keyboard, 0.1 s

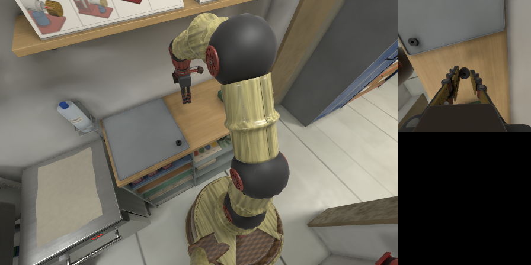R -70 627 607, 0 100 7, -28 -6 96, 28. Base. Camera 775, 0 85 53, 100 0 0

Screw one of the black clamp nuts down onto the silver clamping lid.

> d20 r11 w3 q2 x27
